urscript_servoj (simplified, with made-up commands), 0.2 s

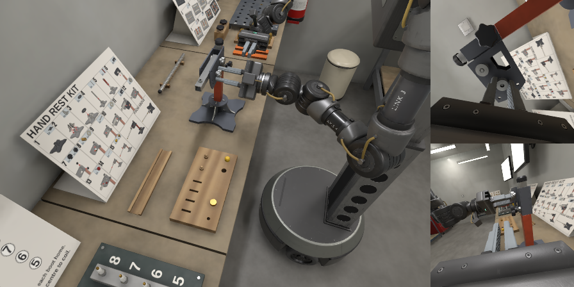R joints 52 33 -104 85 15 37 -126, 469 -10 226, 1 100 0, 100 -1 1, 10. L joints -7 13 -40 113 42 -10 -136, 507 171 251, 100 0 0, 0 69 -72, 22. Torso joints 939. Base. Camera 295 856 771, 20 -61 -77, -95 -33 1
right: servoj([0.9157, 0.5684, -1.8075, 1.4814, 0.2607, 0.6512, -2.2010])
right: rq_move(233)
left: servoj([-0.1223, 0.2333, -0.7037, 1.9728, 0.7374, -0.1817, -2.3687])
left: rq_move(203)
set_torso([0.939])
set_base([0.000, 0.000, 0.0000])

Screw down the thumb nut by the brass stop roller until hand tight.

right: servoj([0.9156, 0.5694, -1.8081, 1.4843, 0.2610, 0.6497, -2.2025])
right: rq_move(232)
left: servoj([-0.1158, 0.2444, -0.7229, 1.9749, 0.7581, -0.1813, -2.5621])
left: rq_move(219)
set_base([0.000, 0.000, -0.0003])
